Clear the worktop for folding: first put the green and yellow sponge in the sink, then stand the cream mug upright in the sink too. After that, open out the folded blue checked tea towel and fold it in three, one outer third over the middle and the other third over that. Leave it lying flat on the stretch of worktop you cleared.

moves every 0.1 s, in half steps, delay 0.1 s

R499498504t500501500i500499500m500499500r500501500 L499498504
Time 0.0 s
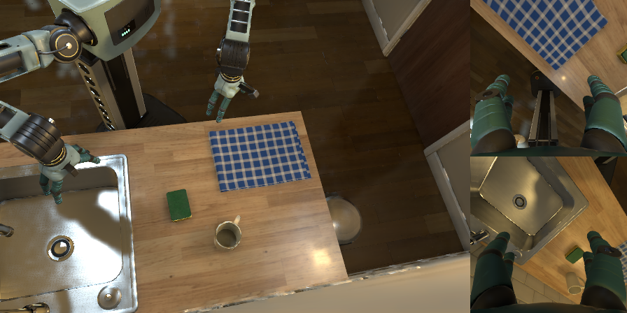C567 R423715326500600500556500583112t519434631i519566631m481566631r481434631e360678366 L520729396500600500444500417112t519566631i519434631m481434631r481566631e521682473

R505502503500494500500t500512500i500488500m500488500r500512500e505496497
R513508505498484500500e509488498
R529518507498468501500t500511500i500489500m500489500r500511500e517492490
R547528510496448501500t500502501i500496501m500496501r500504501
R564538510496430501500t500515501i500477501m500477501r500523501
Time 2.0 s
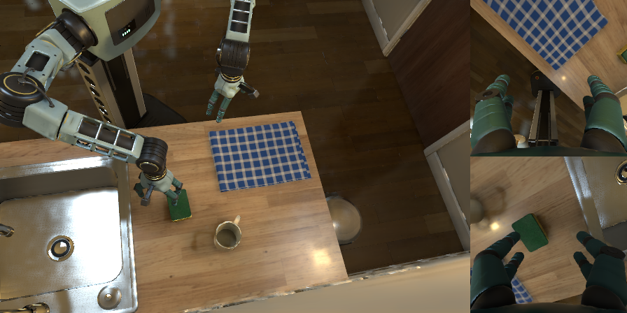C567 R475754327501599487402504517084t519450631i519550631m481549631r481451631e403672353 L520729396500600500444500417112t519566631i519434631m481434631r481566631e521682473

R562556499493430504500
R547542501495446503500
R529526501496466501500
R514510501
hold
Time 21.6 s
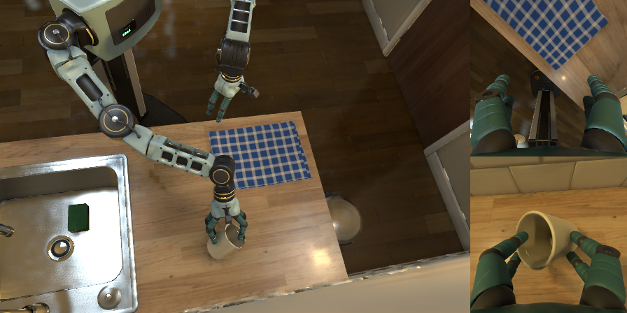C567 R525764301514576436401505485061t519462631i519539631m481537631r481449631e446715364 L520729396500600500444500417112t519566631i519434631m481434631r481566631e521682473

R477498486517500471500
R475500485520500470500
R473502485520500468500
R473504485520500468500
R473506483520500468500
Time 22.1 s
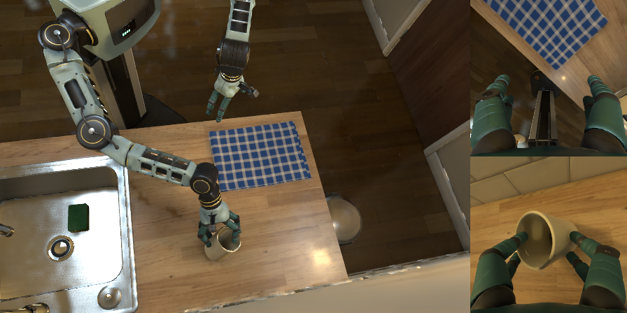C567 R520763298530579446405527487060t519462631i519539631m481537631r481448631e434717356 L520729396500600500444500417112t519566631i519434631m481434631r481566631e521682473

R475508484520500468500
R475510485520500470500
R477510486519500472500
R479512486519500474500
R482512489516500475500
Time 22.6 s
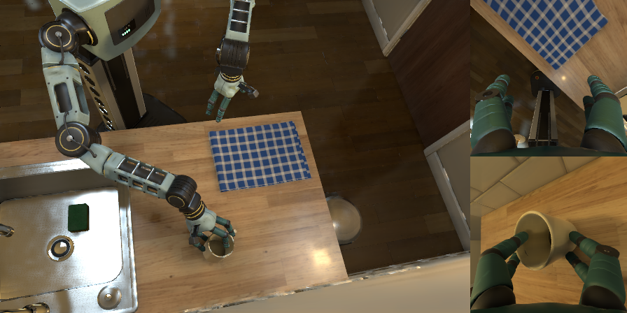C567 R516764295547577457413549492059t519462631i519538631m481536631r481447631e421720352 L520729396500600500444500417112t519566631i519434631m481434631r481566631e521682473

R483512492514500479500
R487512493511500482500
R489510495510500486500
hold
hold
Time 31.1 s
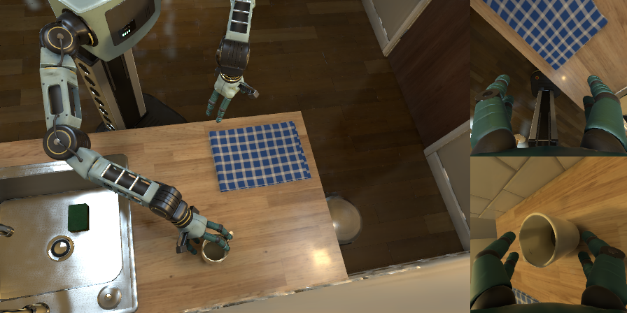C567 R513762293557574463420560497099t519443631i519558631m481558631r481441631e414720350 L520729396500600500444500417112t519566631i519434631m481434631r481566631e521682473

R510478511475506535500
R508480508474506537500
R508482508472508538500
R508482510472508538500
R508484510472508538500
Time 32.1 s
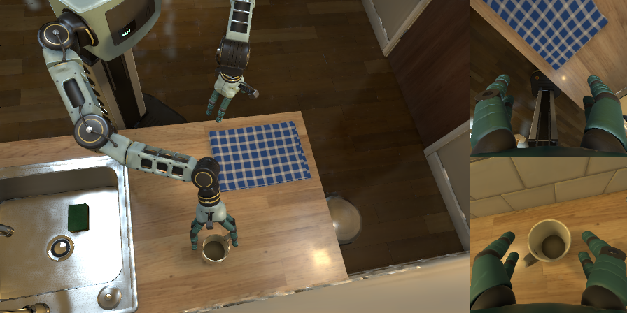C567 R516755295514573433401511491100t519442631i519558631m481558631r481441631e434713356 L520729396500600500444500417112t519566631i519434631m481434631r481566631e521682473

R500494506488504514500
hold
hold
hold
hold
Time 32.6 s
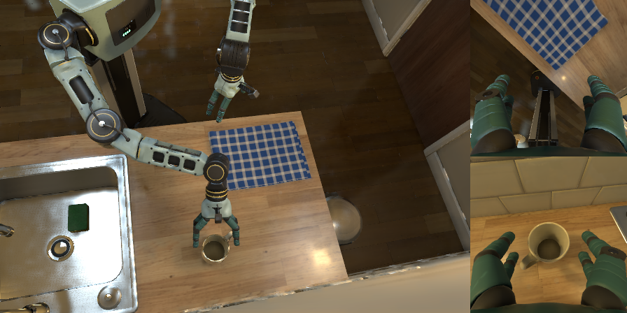C567 R516754295505568427400500493100t519442631i519558631m481558631r481441631e440713359 L520729396500600500444500417112t519566631i519434631m481434631r481566631e521682473

R499502498t500503500i500498500m500497500r500504500
R499508489t500506501i500490502m500492502r500509502
R498518477t500502500i500498500m500498500r500503500
R498526468t500507501i500488501m500489501r500511501
R499526469t500499499i500502499m500503499r500498499
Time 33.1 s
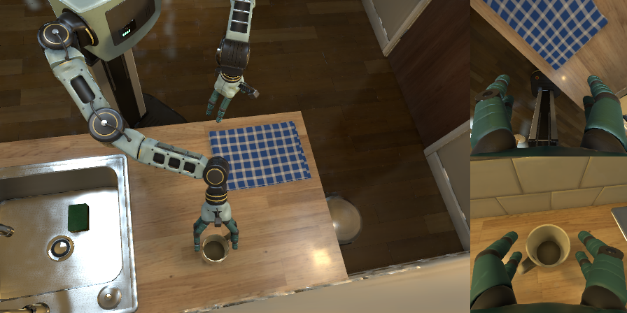C567 R516756292505568427400500493091t519446632i519553632m481553632r481447632e441713359 L520729396500600500444500417112t519566631i519434631m481434631r481566631e521682473

R500520475i500503499m500503499
R499510487i500506499
Rm500502499
hold
Rt500507500i500494500m500495500r500505500
Rt500513500i500488500m500488500r500511500
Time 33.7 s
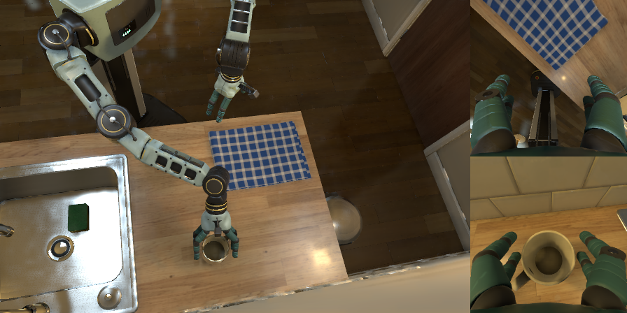C567 R516759288505568427400500493093t519445631i519554631m481555631r481445631e445713363 L520729396500600500444500417112t519566631i519434631m481434631r481566631e521682473

Rt500513500i500488500r500511500
Rt500512500i500488500m500489500r500511500
Rt500511500i500488500m500489500r500499500
Rt500505500i500495500m500501500
Rt500504500i500495500
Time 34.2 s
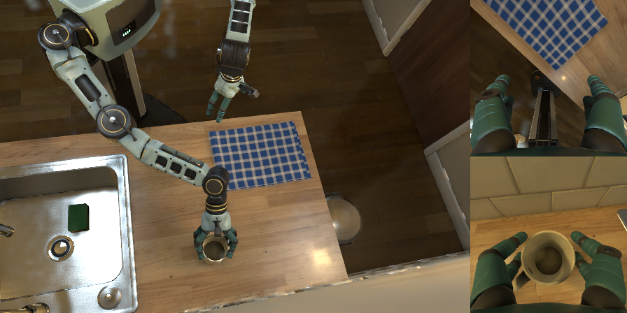C567 R516759288505568427400500493060t519463631i519539631m481544631r481454631e445713363 L520729396500600500444500417112t519566631i519434631m481434631r481566631e521682473

Rt500502500i500497500m500496500r500505500
Rt500509499i500486498m500484499r500517500
Rt500516496i500475494m500471496r500529497
Rt500520494i500469490m500464492r500537494
Rt500513496i500479493m500466493r500535494
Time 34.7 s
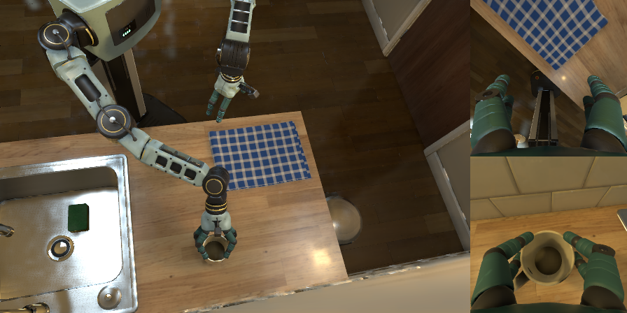C567 R516759288505568427400500493035t519474630i519525630m481542631r481454631e445713363 L520729396500600500444500417112t519566631i519434631m481434631r481566631e521682473

Rt500486503i500518504m500489499r500514499
Rm500488500r500517499
Rm500486500r500519499
Rm500483499r500522498
Rm500481499r500524498
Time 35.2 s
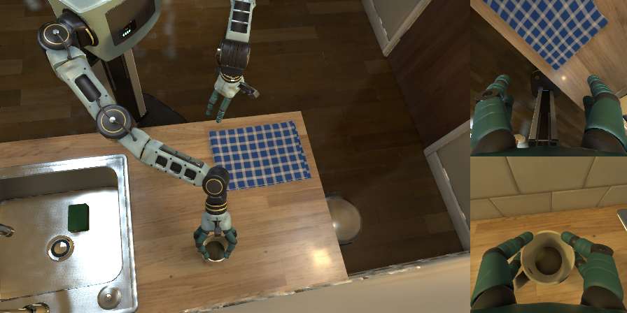C567 R517759288505568427400500493044t519468630i519529631m481543631r481455631e445713363 L520729396500600500444500417112t519566631i519434631m481434631r481566631e521682473

Rm500479498r500526497
Rm500477498r500528497
Rm500475497r500530496
Rm500473496r500532495
R494496507m500471496r500533494
Rm500469495r500535493
Rm500468494r500537492
Rm500466494r500539492
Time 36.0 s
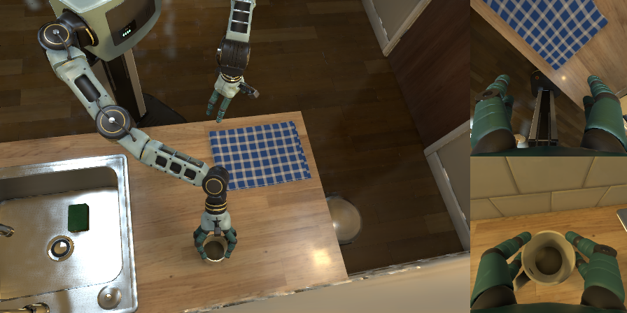C567 R516759288505568427400500493050t519467631i519532631m481543631r481456631e444714362 L520729396500600500444500417112t519566631i519434631m481434631r481566631e521682473

Rm500464493r500540491
Rm500462492r500542490
Rm500460491r500544489
Rm500459490r500545488
Rm500457489r500547487
Rm500456488r500548486
Rm500454487r500549486
Rm500453486
Rm500452486
Rm500451485
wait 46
R496486507e504490499
R493476511e496484491
R482462514500498500500e471480474
R465454516500494500500e442486459
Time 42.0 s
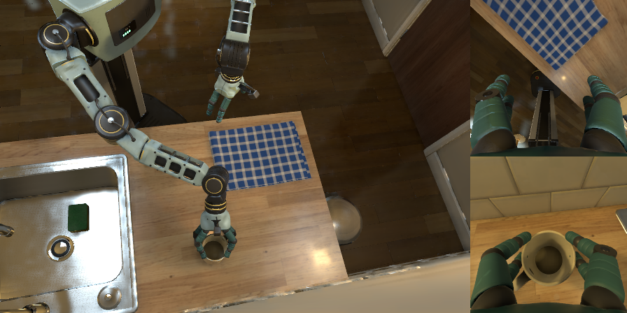C567 R516758288505568427400500493050t519467631i519532631m481543631r481457631e444712361 L520729396500600500444500417112t519566631i519434631m481434631r481566631e521682473

R433456514500488500500
R403466511500482500500
R375478506500478500500
R361486505502476500500
R354490505502474500500
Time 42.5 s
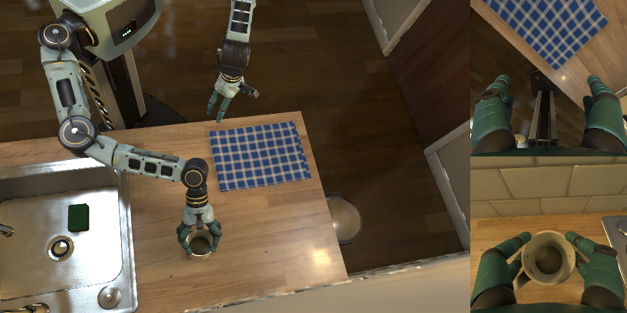C567 R503751290512568427401500484050t519467631i519533631m481543631r481457631e421710350 L520729396500600500444500417112t519566631i519434631m481434631r481566631e521682473

R353492505501474502500
R353492505501474502500
R353492503501474502500
R353492503500474500500
R353492503500474500500
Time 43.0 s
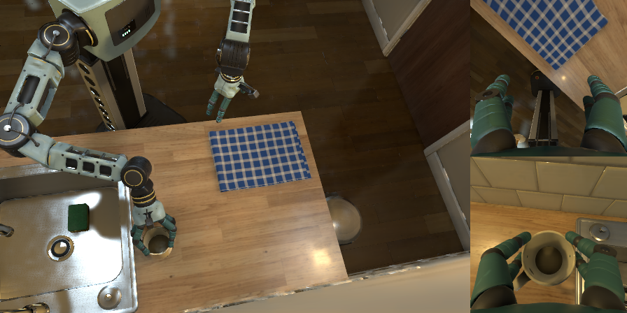C567 R473750290525568431406500465050t519467631i519533631m481543631r481457631e385706349 L520729396500600500444500417112t519566631i519434631m481434631r481566631e521682473

R353490503500474500500
R353492503502474500500
R355494503502474500500e397462584
R357500502500474500500
R368516500500478500500
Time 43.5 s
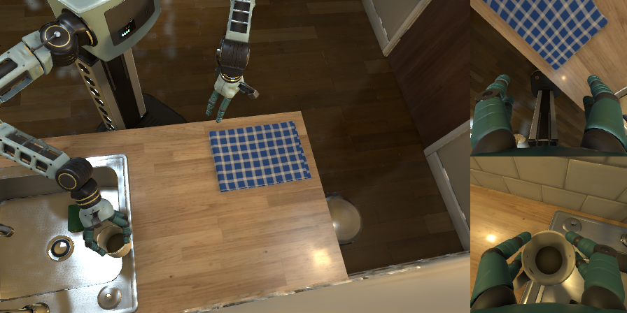C567 R443750291538568438414500448050t519467631i519533631m481543631r481457631e357697364 L520729396500600500444500417112t519566631i519434631m481434631r481566631e521682473

R383540498500484500500
R406570497500490502500
R427598496
R451618498
R469630501
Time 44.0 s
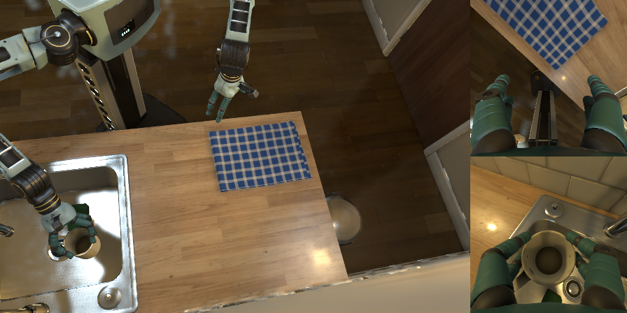C567 R420760290545568442421500439050t519467631i519533631m481543631r481457631e348693374 L520729396500600500444500417112t519566631i519434631m481434631r481566631e521682473

R484632504500500500500
R493632504
R499618506
R502602507
R504572507
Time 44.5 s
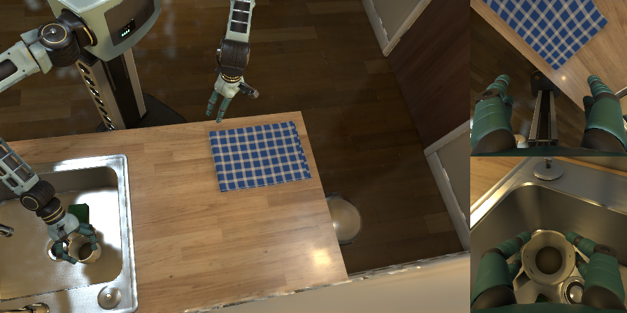C567 R416788289545568442421500439050t519467631i519533631m481543631r481457631e352704368 L520729396500600500444500417112t519566631i519434631m481434631r481566631e521682473

R502544507
R503520505
R499506504
hold
hold
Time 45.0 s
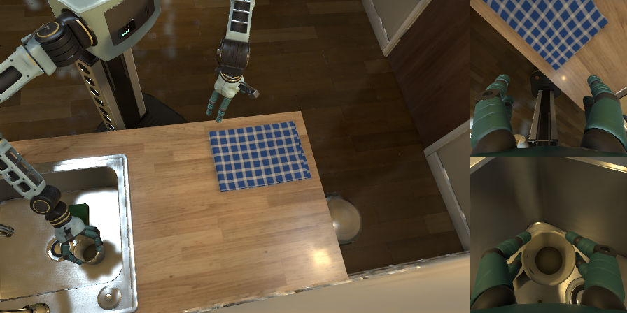C567 R417799290545568442421500439050t519467631i519533631m481543631r481457631e354712367 L520729396500600500444500417112t519566631i519434631m481434631r481566631e521682473

hold
hold
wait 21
R499498504
hold
hold
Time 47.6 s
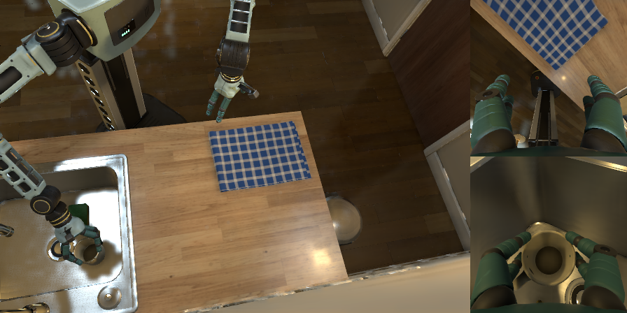C567 R417799290545568442421500439050t519467631i519533631m481543631r481457631e354712367 L520729396500600500444500417112t519566631i519434631m481434631r481566631e521682473

hold
hold
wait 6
R499498504 L499500504
R499500504e503502497 L499502504
R499502504e503506497 L499504504
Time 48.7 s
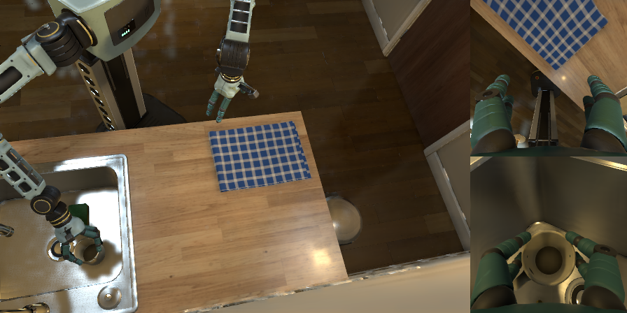C567 R416799290545568442421500439050t519467631i519533631m481543631r481457631e355712367 L520729396500600500444500417112t519566631i519434631m481434631r481566631e521682473

R499504504e502508499 L499506504
R500506502e505508497 L499508504
R500506502e503510497 L499510504
R500508502e503510497 L499510504
R499508504e502510499 L501510504
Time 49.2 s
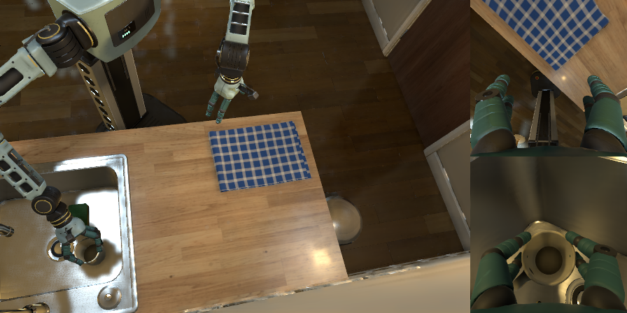C567 R416801290545568442421500439050t519467631i519533631m481543631r481457631e355713367 L520731396500600500444500417112t519566631i519434631m481434631r481566631e521684473

R499508504e503510497 L499510504
R499508504e502510499 L499512506
R500498502e503500497 L499498504e497500495
Re502496499
hold
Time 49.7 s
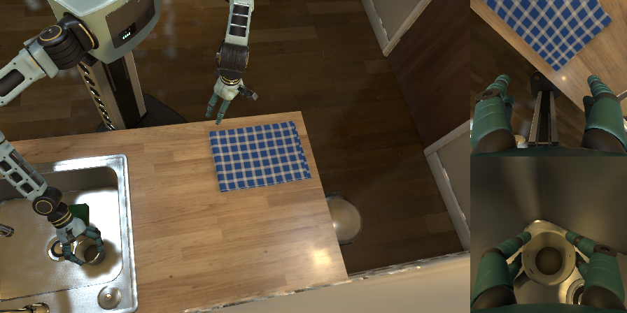C567 R416802290545568442421500439050t519467631i519533631m481543631r481457631e355715367 L520733397500600500444500417112t519566631i519434631m481434631r481566631e521686473

hold
hold
hold
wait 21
Rt500487500i500514500m500461492r500539492
Rt500479500i500521500m500469497r500531497
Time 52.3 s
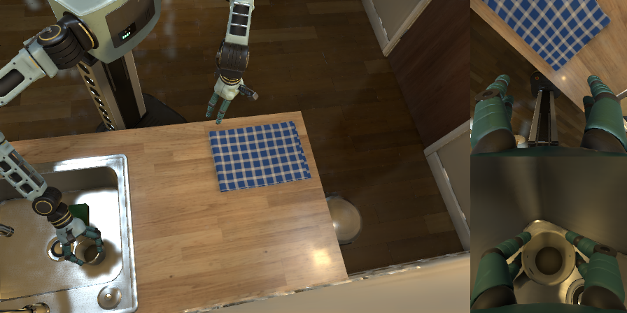C567 R416802290545568442421500439051t519466631i519533631m481543631r481457631e355715367 L520732396500600500444500417112t519566631i519434631m481434631r481566631e521685473

Rt500482500i500519500m500471498r500529498
Rm500472499r500528499
R500498502m500474499r500526499 L500500502
Rm500476499r500524499
Rm500478499r500522499
Rm500480500r500520500
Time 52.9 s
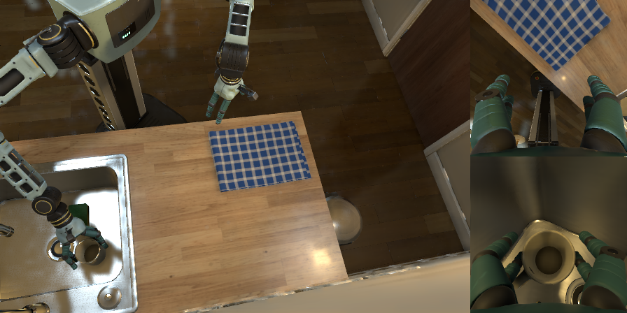C567 R416802290545568442421500439091t519446631i519553631m481544633r481456633e355714367 L520732396500600500444500417112t519566631i519434631m481434631r481566631e521685473

Rm500482500r500518500
Rm500484500r500516500
Rm500486500r500514500
Rm500488500r500512500
Rm500490500r500511500
Rm500492500r500509500
Rm500493500r500507500
Rm500495500r500505500
Rm500497499r500503499 Lt500497500i500504500m500504500r500496500
R497492503m500499499r500501499 L500500502t500488500i500512500m500512500r500488500
R494482509m500500499r500500499 L500502502499502498500t500488500i500512500m500512500r500488500
R489462518m500502500r500499500 L500506500497504497500t500489500i500511500m500511500r500489500
R487440528m500503500r500497500 L500512500493506494500t500489500i500511500m500511500r500489500
R489418534502498500500m500504500r500496500 L503520497488508491500t500490500i500511500m500511500r500489500
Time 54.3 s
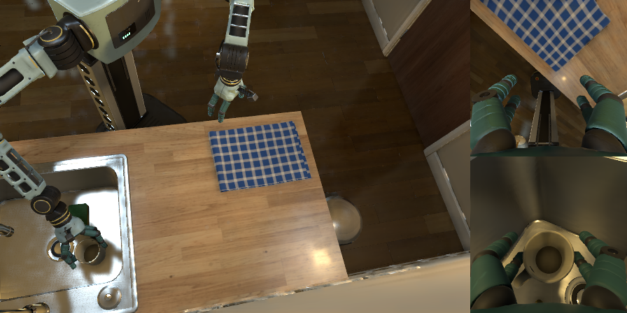C567 R416800290545569442421500439091t519446631i519554631m481546632r481454632e353713368 L520733396501600500443500418091t519553631i519446631m481446631r481554631e521686473

R499402539503494503500m500505499r500494499 L504532491485510486500t500494501i500510501m500510501r500490501
R514390543507490506500m500505499r500494499e494394515 L508542483482514481500t500499500i500501500m500501500r500499500
R530386545508488508500t500504500i500497500m500499499r500502499e510386509 L509552480479516478500t500494500i500508500m500508500r500492500
R552390546510484511500t500513500i500488500m500489500r500511500e524388502 L510558478477518478500t500481497i500527496m500527496r500473496
R571400546512478511500t500513500e534404494 L510560478475518477500t500499500i500502500m500502500r500498500
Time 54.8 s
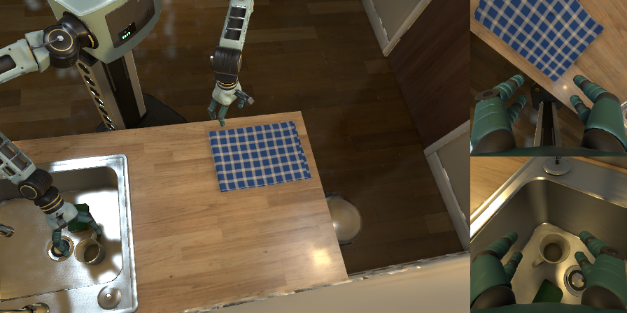C567 R415780298545571446423500436090t519447631i519553631m481551631r481448631e349695373 L522740392511599489437498423071t519544632i519456632m481456632r481544632e523687475

R592414545513474514500t500512500i500488500m500488500r500512500 L510560476477518478500t500505500i500494500m500494500r500506500
R604426544515470514500t500512500i500488500m500489500r500511500 L512560476477518478500
R615434545515468514500t500512500i500488500m500488500r500512500 L510562476479516478500
R619440544515468514500t500512500i500488500m500488500r500512500 L510560476479516478500
R621448544513470514500t500512500i500488500m500488500r500512500 L508558477480514481500
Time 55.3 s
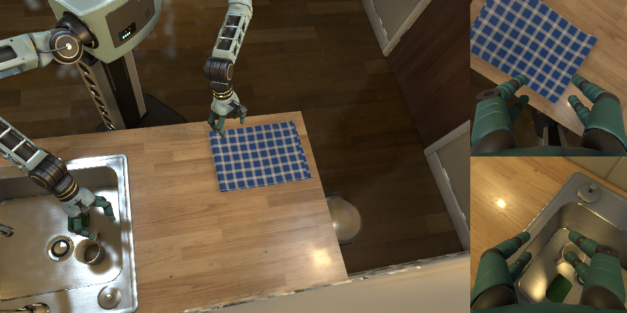C567 R434763307545580461435499424052t519467631i519536631m481535631r481465631e355683370 L525753387524593472427498432067t519542631i519459632m481459632r481541632e526692477

R623456545511472515500t500512500i500488500m500487500r500512500 L507556479483512485500
R625464543511472515500t500512500i500487500m500487500r500513500 L509554480486510488500
R625470543508472516500t500505500i500487500m500492500r500511500 L509552480488510489500
R621476543508474516500t500505500i500494500m500494500r500506500 L511550480490508489500
R616478541508478516500t500501500m500498499r500502499 L509546482490508491500
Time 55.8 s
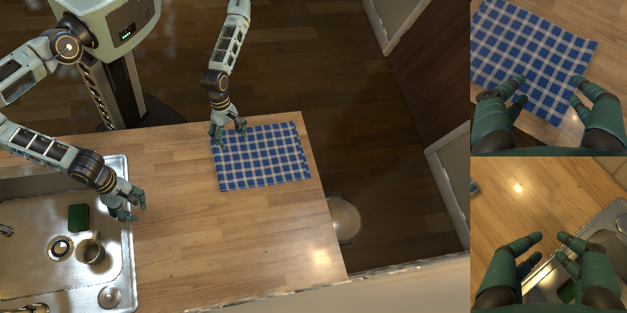C567 R459754316542588477453499412018t519484631i519518631m481517632r481483632e366699357 L527764381531586460421499438068t519542631i519458632m481458632r481542632e526697476

R594482536507482512500t500506498i500493497m500491497r500508497 L508538485491506494500
R571486528504486509500t500501500i500498500m500498500r500502500 L504528491493504494500
R543490519t500504498i500492497m500493497r500507497
R520494511500496502500t500508496i500486494m500487494r500513494
Rt500499501i500501501m500502501r500498501
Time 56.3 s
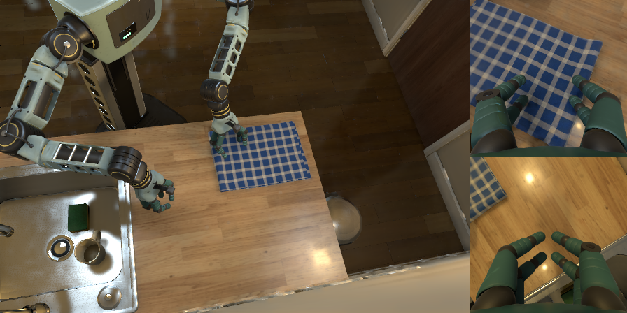C567 R478751322536592487465500406008t519488630i519512630m481511630r481489630e386718350 L529772377533582454419500441068t519542631i519458632m481458632r481542632e525702474

R499498504500500500500
L500500502
hold
hold
Ri500501500 L499504504
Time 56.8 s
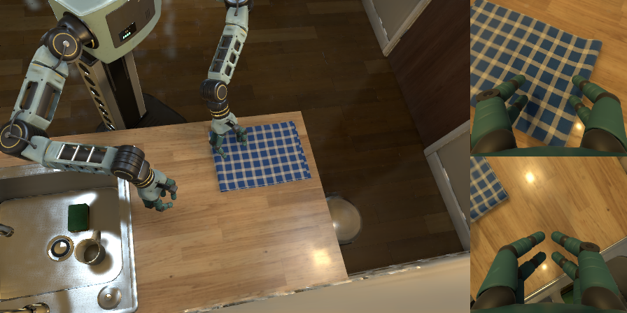C567 R479751323535593487466500406009t519487631i519512631m481513631r481488631e387718350 L529772377534582454419500441068t519542631i519458632m481458632r481542632e525702474

L499508504
L499514504
L500514502
L500514502
L500512502
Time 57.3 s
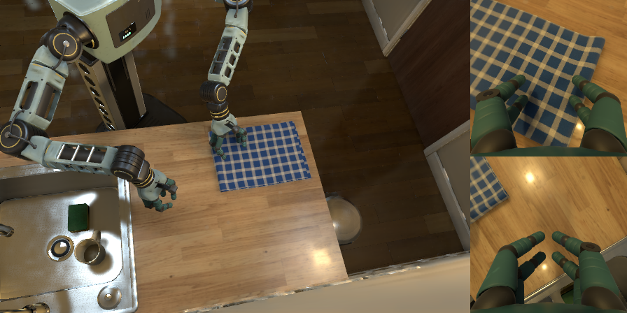C567 R479751323535593487465500406010t519487631i519513631m481513631r481487631e387718350 L529775377534582454419500442068t519542631i519458632m481458632r481542632e525703474

L499514504
L499514504
L499514504
L500498502r500501500
hold
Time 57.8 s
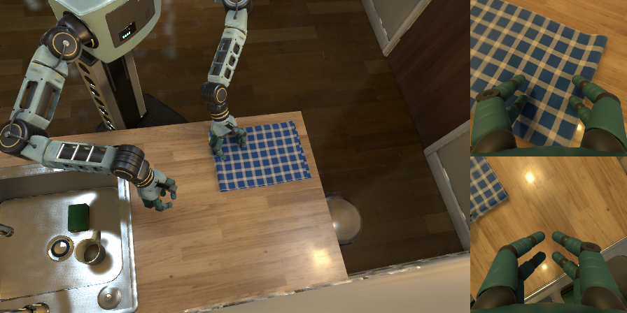C567 R479751323536593487465500406010t519487631i519513631m481513631r481487631e387718350 L528776377533582453419500441068t519542631i519458632m481457631r481542631e525705473

Lr500502500
Lm500499500
Lm500499499
hold
L497500505
L480500505
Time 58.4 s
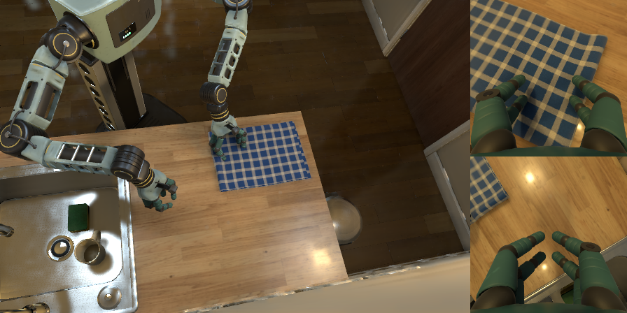C567 R479751323536593487465500406010t519487631i519513631m481513631r481487631e387718350 L528776377534582454419500441068t519542631i519458632m481457631r481543631e525704473

L459500506
L443502506
L436502507
L435502506
L435502506r500502500
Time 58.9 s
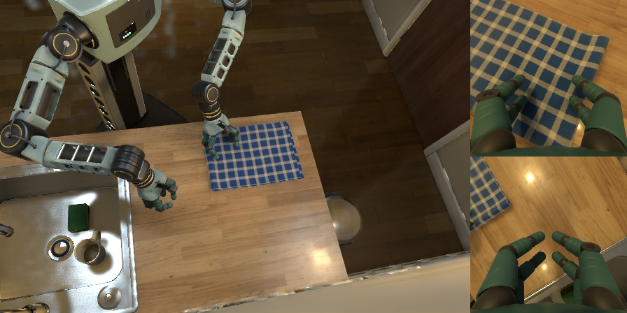C567 R479751323536593487465500406010t519487631i519513631m481513631r481487631e387718350 L521776378534582454419500441068t519542631i519458632m481456631r481543631e524704472

L435502506500502500500
L435502506r500503500
L435502506r500503500
L435502506r500503500
L435502506r500503500
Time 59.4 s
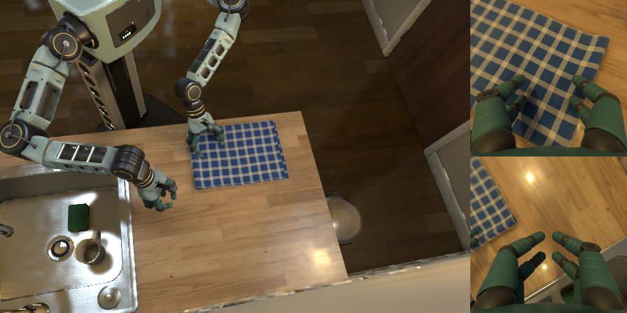C567 R479751323535593487465500406010t519487631i519513631m481513631r481487631e387718350 L508776379533582453419500442068t519542631i519458632m481456631r481543631e521704469

L435502506r500503500
L435502506r500503500
L435502506m500500501r500502500
L435502506
L433502506m500501501
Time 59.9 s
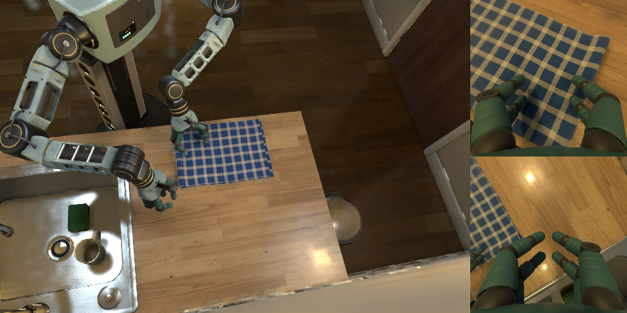C567 R479751323535593487465500406010t519487631i519513631m481513631r481487631e387718350 L494776379533582453419500442068t519543631i519458632m481457631r481543631e517705464

L435502506r500502499
L437502505m500501500
L455502505500502500500
Lr500503500
L491500504
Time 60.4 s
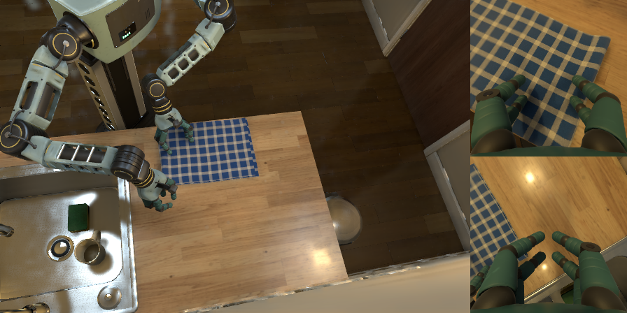C567 R479751323536593487465500406010t519487631i519513631m481513631r481487631e388718350 L482776380533582453418500442068t519543631i519458632m481457631r481543630e512706459

hold
Lr500502501
hold
R501498504 L506494501t500489500i500511500m500512500r500488501
R508500510 L516480502
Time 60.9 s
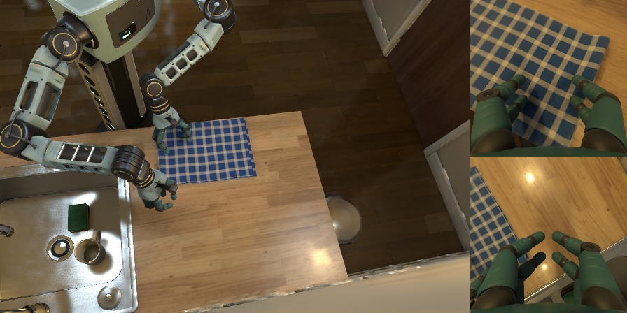C567 R479751323536593487465500406010t519487631i519513631m481513631r481487631e388718350 L481776380533582453418500443068t519542631i519458632m481457631r481543631e512706459

R519504521 L540466504499500498500t500498500i500504500m500504500r500495500
R534508535500498502500 L570458507498500493500t500487498i500520496m500521496r500478496
R548514549500496502500 L600462511495500488500t500496499i500506499m500506499r500494499
R558520558501494502500 L624474514491500485500t500483496i500523493m500523494r500478494
R563524563501494502500 L636486517490500483500t500503501i500494501m500494501r500506501
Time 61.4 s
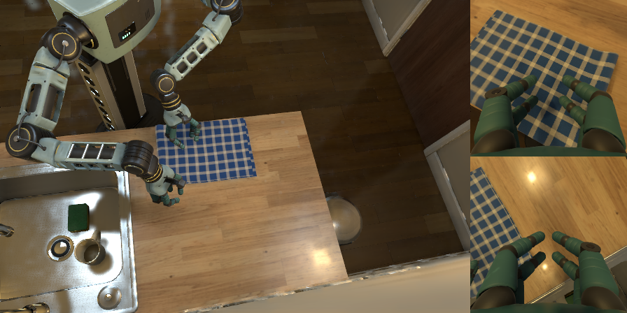C567 R485753328535593487467500406010t519487631i519513631m481513631r481487631e392721349 L493770381536580451418502443036t519527630i519475630m481476630r481525630e517702464

R565526563501494504500 L642490519490500483500t500505501
R565526563501494504500 L644494519490498481500
R565526563501494502500 L644492519490500481500
R563526563501494502500 L642494519490500481500
R564524565500494502500 L640496516490500483500
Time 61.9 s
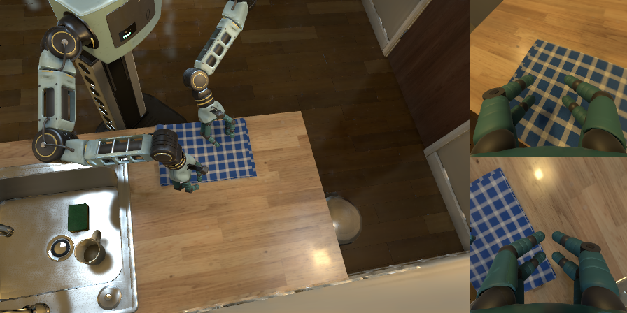C567 R498758341533594490471500404010t519487631i519513631m481513631r481487631e405726350 L523768384545571446419508443044t519531631i519470631m481470631r481530631e527699477

R562526565500494502500 L631500514491500485500m500499500e521502540
R561526562500494502500 L621508511493498488500
R552526554501494502500 L599512508
R540520545 L573514506
R525514531 L544508505
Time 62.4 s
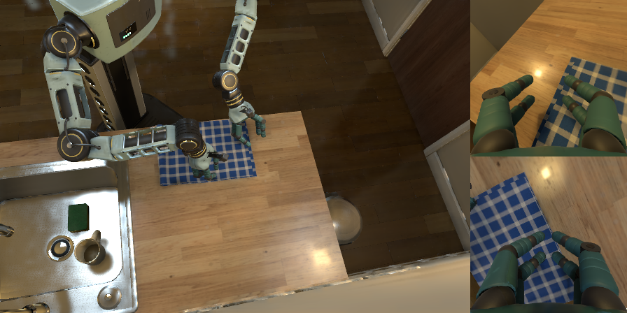C567 R511764353531595492475500403010t519487631i519513631m481513631r481487631e419730354 L549769386551564443420512442045t519531631i519469631m481469631r481531631e531700485

R512506517 L520504503
hold
R500498502500500500500 L500500502
R500498502
hold
